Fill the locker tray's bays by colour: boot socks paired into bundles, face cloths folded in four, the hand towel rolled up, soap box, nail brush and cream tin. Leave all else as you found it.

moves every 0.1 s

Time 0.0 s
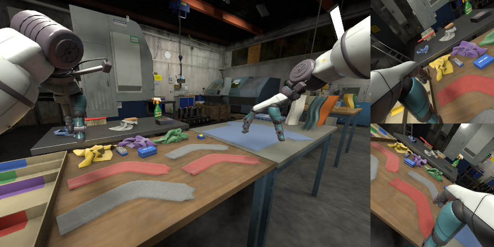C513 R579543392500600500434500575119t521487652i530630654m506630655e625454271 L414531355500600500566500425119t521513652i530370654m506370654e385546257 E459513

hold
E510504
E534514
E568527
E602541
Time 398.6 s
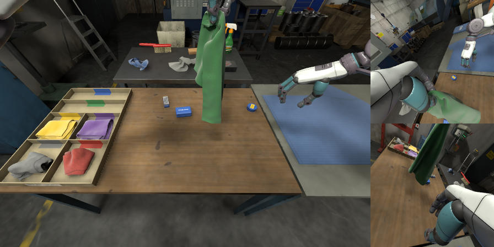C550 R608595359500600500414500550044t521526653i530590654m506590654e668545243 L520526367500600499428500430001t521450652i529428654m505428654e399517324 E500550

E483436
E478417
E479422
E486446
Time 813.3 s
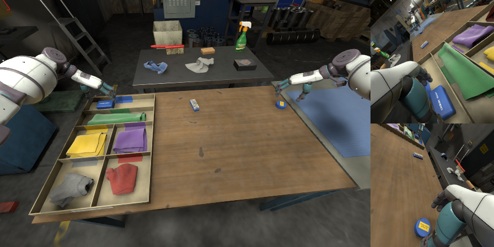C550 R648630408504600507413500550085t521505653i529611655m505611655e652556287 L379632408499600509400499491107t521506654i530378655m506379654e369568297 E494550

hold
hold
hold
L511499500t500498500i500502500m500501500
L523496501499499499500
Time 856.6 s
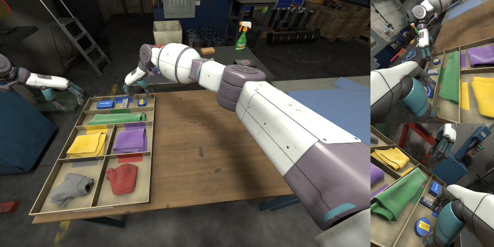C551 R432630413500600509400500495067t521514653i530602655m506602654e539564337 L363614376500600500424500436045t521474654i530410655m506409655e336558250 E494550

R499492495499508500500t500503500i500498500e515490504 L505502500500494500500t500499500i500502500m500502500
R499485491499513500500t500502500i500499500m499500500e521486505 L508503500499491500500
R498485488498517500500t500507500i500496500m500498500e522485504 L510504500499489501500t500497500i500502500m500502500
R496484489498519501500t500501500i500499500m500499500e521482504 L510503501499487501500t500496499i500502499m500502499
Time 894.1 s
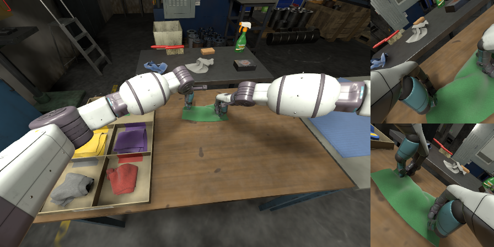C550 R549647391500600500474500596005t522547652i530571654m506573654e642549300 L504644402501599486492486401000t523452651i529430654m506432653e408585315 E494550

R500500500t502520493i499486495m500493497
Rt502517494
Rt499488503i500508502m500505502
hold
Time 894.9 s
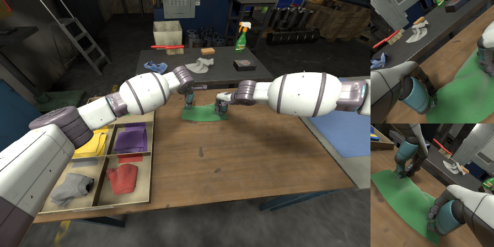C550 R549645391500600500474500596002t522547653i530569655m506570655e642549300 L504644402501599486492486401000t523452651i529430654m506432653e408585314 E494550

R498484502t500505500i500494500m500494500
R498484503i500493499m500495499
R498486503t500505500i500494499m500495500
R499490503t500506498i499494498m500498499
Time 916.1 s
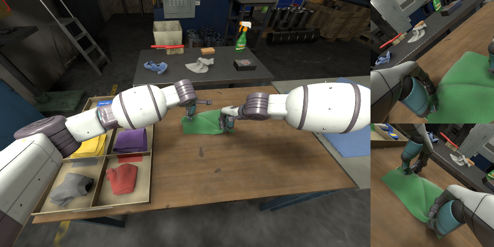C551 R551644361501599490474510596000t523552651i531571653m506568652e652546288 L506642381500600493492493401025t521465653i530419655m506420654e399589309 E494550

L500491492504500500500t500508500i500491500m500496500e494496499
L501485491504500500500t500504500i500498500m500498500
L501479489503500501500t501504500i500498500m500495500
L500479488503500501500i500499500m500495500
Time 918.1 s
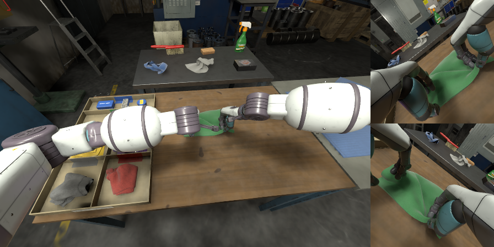C550 R551645361501599490474510596000t523552651i531571653m506568652e652546288 L508639356499600507492507401038t521471653i530413655m506413655e392592303 E494550

L500516496
L500514498
L500512500
L501510501
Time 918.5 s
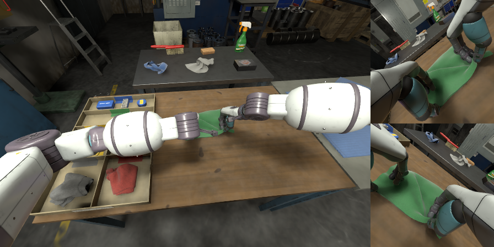C551 R551645361501599490474510596000t523552651i531571653m506568652e652546288 L508645355499600507492507401038t521471653i530413655m506413654e392595301 E494550

L500508501
L500506500501500500500
Lm500499500
hold
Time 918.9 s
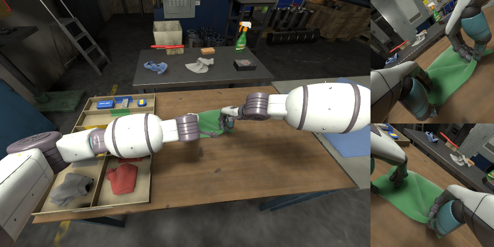C550 R551645361501599490474510596000t523552651i531571653m506568652e652546288 L508647355499600508492508401038t521471653i530413655m506413654e392597300 E494550

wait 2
L500501500
L500502500
L500503500
hold
Lm501499501
L500502500
L500503500
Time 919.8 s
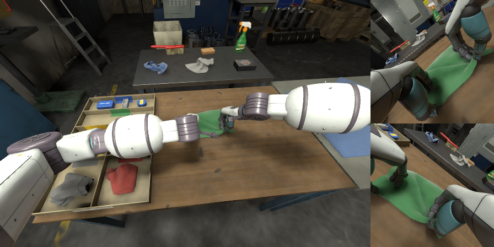C550 R551645361501599490474510596000t523552651i531571653m506568652e652546288 L508647355499600508492508401038t522471653i530413655m506413654e392597300 E494550

hold
Li500501500
Lt500494499i500505499m500502499
Lt501488498i500509498m500504499
L500503500t501484497i500510498m500506499
Lt502480494i500513496m500508498
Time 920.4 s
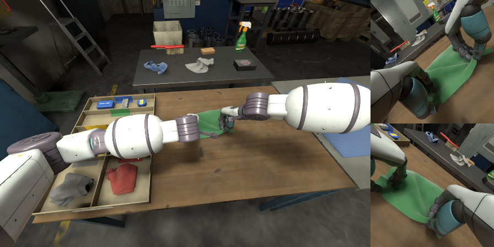C550 R551645361501599490474510596000t523552651i531571653m506568652e652546288 L508647355499600508492508401021t522461651i530421653m506416653e392597300 E494550

L500502500t501484495i499511497m500507498
L500503500t500493498i500505499m500505499
Lt499502502i500500501m500501501
Lt499504502i500499501
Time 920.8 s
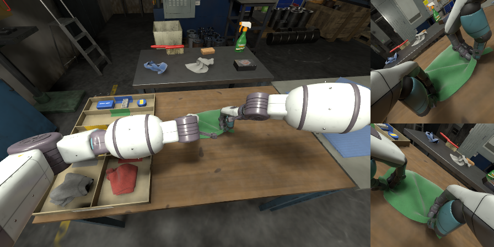C550 R551645361501599490474510596000t523552651i531571653m506568652e652546288 L508648355499600508492508401007t523452649i530427652m506422652e392597300 E494550

L500502500t499506502i500499501
L500503500t499506502i500498501m500500501
Lt500506502i500498501
Lt500505502i500498501
Lt500506502i500497501m500499501
Li500497501
Lt500502501i500499500m500498501
Lt500498500i500502500m500499501
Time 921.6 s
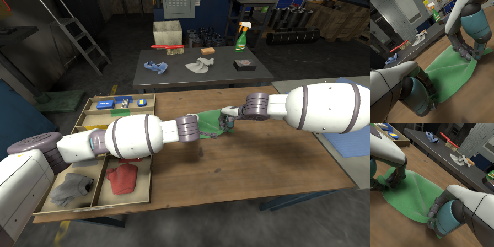C550 R551645361501599490474510596000t523552651i531571653m506568652e652546288 L508647355499600508492508401013t522456652i530424654m506422653e392597300 E494550

Lt500496499i500504499m500500501
L500503500t501491498i500508498m500503500
Lt502485495i500511496m500505498
Lt502482494i500512496m500507498
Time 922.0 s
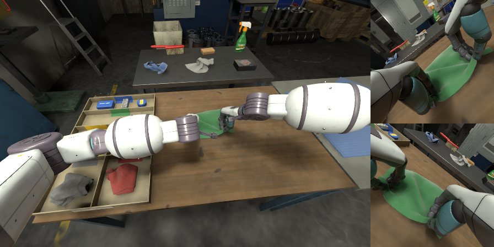C550 R551645361501599490474510596000t523552651i531571653m506568652e652546288 L508648355499600508492508401004t523451650i530429653m506424653e392597300 E494550

Lt502482493i499512495m500507498
Li499513495
L500503500t502482492i499514495m500506498
Li500514495
Lt502482493
L499503500
Lt502481493i500515495
hold
Lm500506498
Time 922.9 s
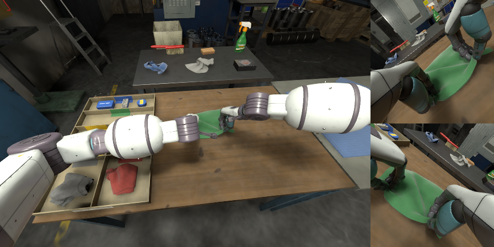C550 R551645361501599490474510596000t523552651i531571653m506568652e652546288 L508648356499600508492508401001t523449651i530429654m506428652e392597300 E494550

Lt502480492i499516494
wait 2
R500498501501500500500 L499501501499500501500
R500495502502500500500 L499497503498500501500
R501491503503500501500 L499492505497500500500m501506499
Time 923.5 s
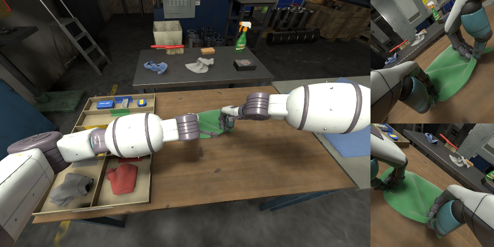C550 R551643361501600492474508596000t523552651i531571653m506568652e652546288 L508647356499600507492507401000t523450651i530429654m506429652e392597300 E494550

R501489503503499501500 L500487507497500499500
R501488503503499500500 L500484507497500500500i499517494
R499488502503500500500 L500483506497500500500t502479492m500505498
R499489502504500500500 L499483506497500500500t502478491e500488507
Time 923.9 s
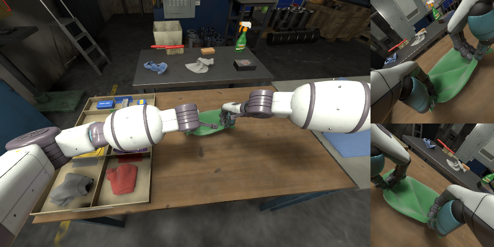C550 R551638363500600496474504596000t523552651i531571653m506568652e654545286 L507641358499600502492502400000t523450652i530430654m506430653e393594302 E494550

R499490502504500501500 L499484506497500500500i499517494m500506498e499488507
R499491502 L499487505i499518493
R500494501502500500500 L500491503498500500500t502477490
R500496501 Li500518493m501506497
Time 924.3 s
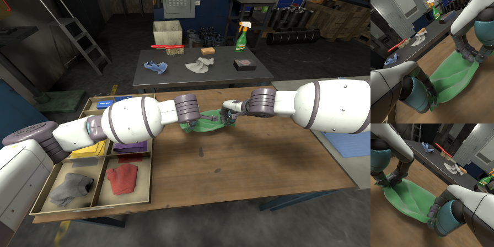C550 R551635363500600500473500596000t523552651i531571653m506568652e655544284 L507636360499600500492499400000t522450652i529430654m506431653e393590304 E494550

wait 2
Lt502476490
hold
R499498501 L500498501
R499495503 L500495503
R498489507501500500500 L499489507501500500500
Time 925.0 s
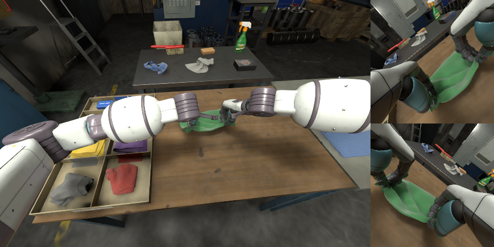C550 R551634364500600500473500596000t523552651i531571653m506568652e654544284 L507635360499600499492499400000t522451652i529430654m506431653e393590305 E494550

R498483510 L498484510
R498478513501500500500 L498478513502500500500
R499476516501500500500e498489504 L499475515e501485508
R499475517501500501500e498488504 L500474516502500500500e501483509
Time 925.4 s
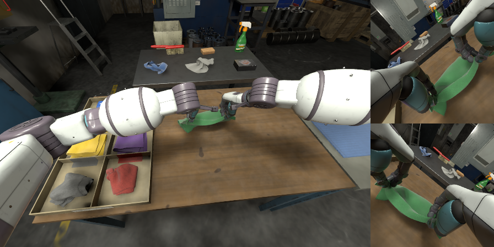C550 R550626369500600502473498596000t523552651i531571653m506568652e654541286 L507627365499600501492501400000t522450652i529430654m506431653e393586307 E494550

R499473517e498488504 L499474516
R499473516501500500500e498490504 L498474515501500500500
R499471517502500500500e497490504 L498472516502500500500
R499467518502500500500 L499469518
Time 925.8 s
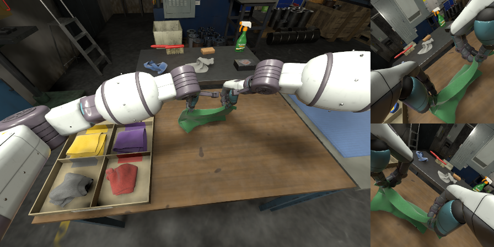C551 R550615376499600504473496596000t523552651i531571653m506568652e653537287 L506616372499600504492504400000t522450652i529430654m506431653e394579310 E494550

R499465518502500500500 L499467518502500500500
R499463518 L499466519
R499460520502500500500 L498463520502500500500e503479509
R498458521 L498461522502500500500e504476510
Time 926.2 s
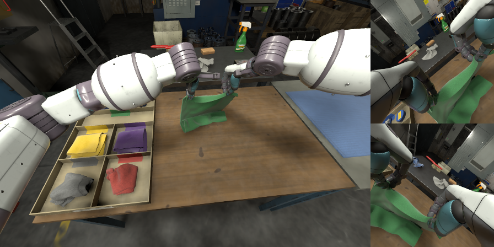C551 R549600384499600506473494596000t523552651i531571653m506568652e651533289 L506602380499600506492506400000t522450652i529430654m506431653e396572314 E494550

R496458521502500500500e493483509 L499460521502500500500e505476510
R496459521e492483509 L499460522502500500500
R498460522502500500500e492485509 L499462523
R498462523502500500500e492486509 L499463524502500500500
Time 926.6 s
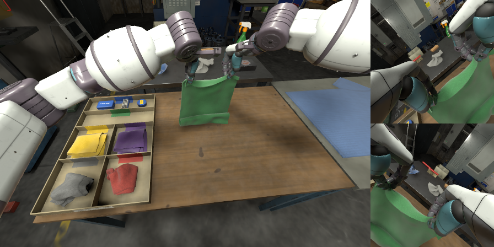C550 R548583392499600508473492596000t523552651i531571653m506568652e648526293 L505586389499600508492508401000t522450652i529430654m506431653e398563318 E494550

R498465524502500500500e491488510 L498466523
R498460526e489485510 L498459524503500500500
R499463524502500500500e489486511 L498463521
R499465524e489487510 L499465521502500500500e505487504
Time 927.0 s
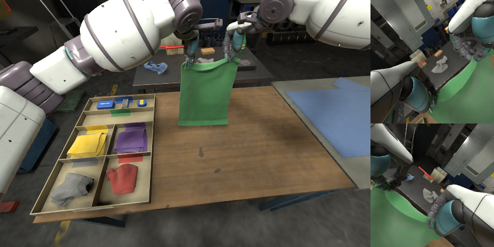C551 R547569403499599510473490596000t523552651i531571653m506568652e644521297 L505572399499599510492510401000t522450652i529430654m506431653e402554321 E494550

R498467523502500500500e487488511 L499468523502500500500e511483508
R496464524502500500500e486487512 L498466526
R495462525503500500500e485485512 L497464527503500501500
R496468522 L496471522
